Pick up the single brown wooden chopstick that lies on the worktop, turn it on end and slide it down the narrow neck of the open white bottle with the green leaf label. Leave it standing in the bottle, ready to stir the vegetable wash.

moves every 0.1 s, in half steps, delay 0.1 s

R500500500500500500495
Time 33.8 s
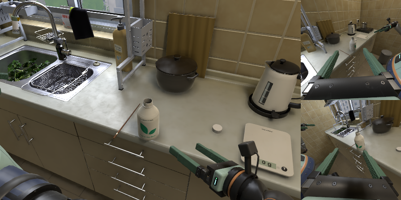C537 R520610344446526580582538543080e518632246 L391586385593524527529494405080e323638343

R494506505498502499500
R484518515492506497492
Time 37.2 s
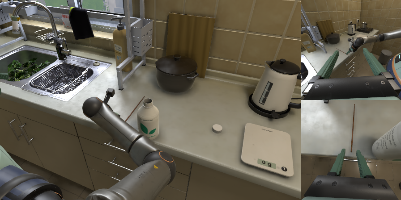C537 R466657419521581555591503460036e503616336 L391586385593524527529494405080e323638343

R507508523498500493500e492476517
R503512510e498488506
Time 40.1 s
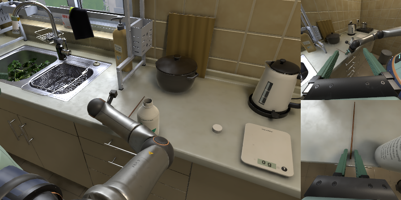C537 R468665423524581554592500460016e503611339 L391586385593524527529494405080e323638343

hold
hold
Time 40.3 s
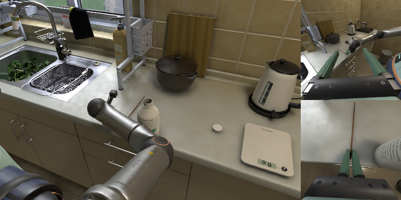C537 R468665423524581554592500460005e503611339 L391586385593524527529494405080e323638343

hold
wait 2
R500482500
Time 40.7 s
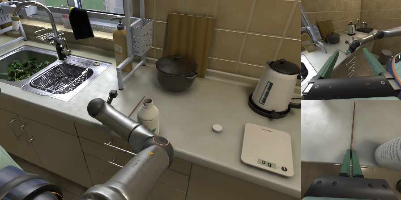C537 R468665423524581554592500460004e503611339 L391586385593524527529494405080e323638343

R500462500
R501440498499502504500
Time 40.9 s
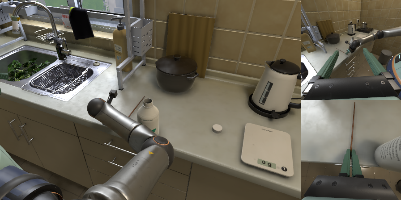C537 R468663423524581554592500460004e503610339 L391586385593524527529494405080e323638343

R501424498496506512500
R502414497492508521500
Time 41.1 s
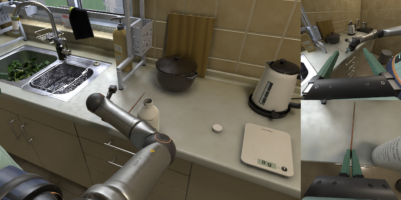C537 R468655423522582553591502459004e505606340 L391586385593524527529494405080e323638343

R501408496489508527500
R502408494487504530500
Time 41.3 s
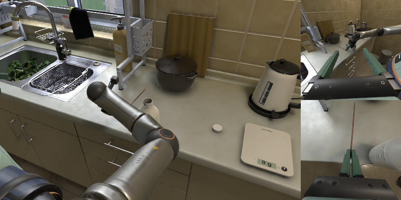C537 R469647423518584551590507457004e506604340 L391586385593524527529494405080e323638343

R503406492483500532500
R503408492481496531500
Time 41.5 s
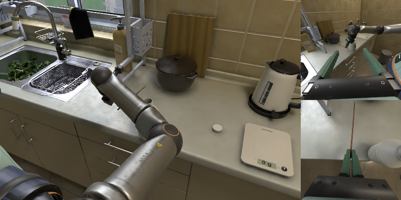C537 R469635422506589545587517454004e508597341 L391586385593524527529494405080e323638343

R503408492481496531500
R506408489480500530500
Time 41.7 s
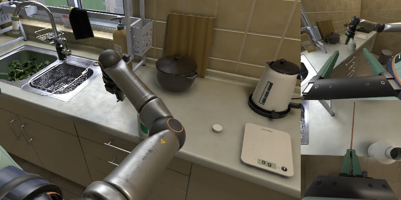C537 R469624421495592539586524454004e509592342 L391586385593524527529494405080e323638343

R508408489478504529500
R511412488478508526500
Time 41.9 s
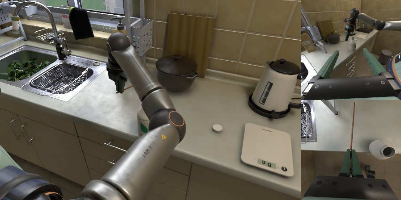C537 R470614420484594531582530452004e507586343 L391586385593524527529494405080e323638343

R511420488479514524500
R513426490480520523500
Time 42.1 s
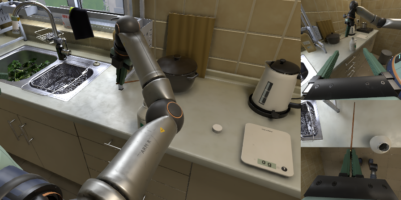C537 R471605419476594524577534446004e505579344 L391586385593524527529494405080e323638343

R512432491483522520500
R513440492482526517500
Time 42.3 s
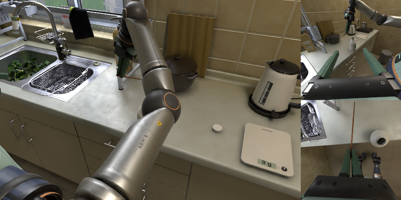C537 R472598418471593520572535440004e504576345 L391586385593524527529494405080e323638343

R513446492484528518500
R513452492485528516500
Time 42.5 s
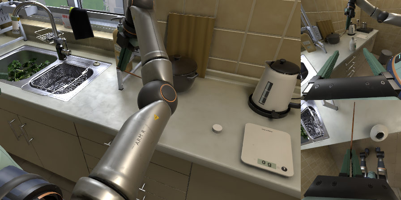C537 R474590417465592517560536429004e501569345 L391586385593524527529494405080e323638343

R514454495488528516500
R514456495488530516500
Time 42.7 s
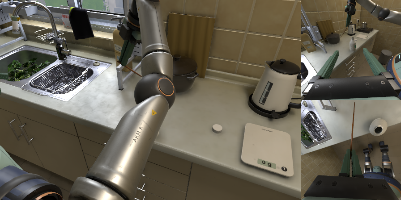C537 R475585416461591516550535421004e500565344 L391586385593524527529494405080e323638343

R515460494488530516500
R515462494488530516500
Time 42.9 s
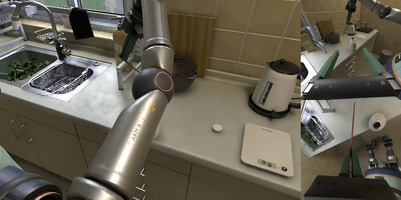C537 R477581416458589516541535416004e500563344 L391586385593524527529494405080e323638343

R514464495490530517500
R515466496490530517500
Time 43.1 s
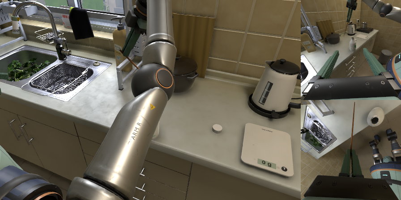C537 R479576415454587518526532409004e501560343 L391586385593524527529494405080e323638343

R518468496490530517500
R518468493491528518500
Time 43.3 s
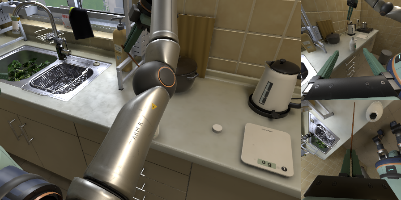C537 R480573415451585519516531406004e501559342 L391586385593524527529494405080e323638343

R518470493493528520500
R520474493492528521500
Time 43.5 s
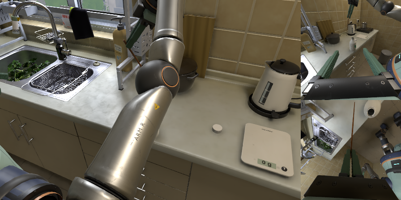C537 R482570414447582522504528404004e503558341 L391586385593524527529494405080e323638343

R522474494492528521500
R522478494492528521500
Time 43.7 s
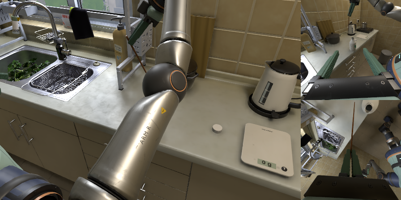C537 R485566413443578526488524404004e508560339 L391586385593524527529494405080e323638343

R526480492490528523500
R527484491491524526500
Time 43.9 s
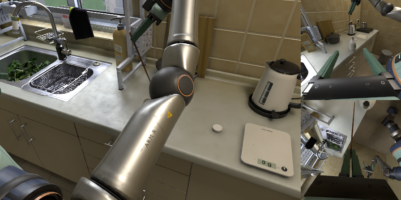C537 R487563412440574530476519405004e512562338 L391586385593524527529494405080e323638343

R529488492492522524500
R529492492492522524500
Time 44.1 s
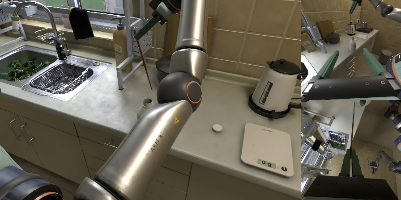C537 R490562411436569533466513407004e516565336 L391586385593524527529494405080e323638343

R527498491492520521500e526534489
R522500491494514518500
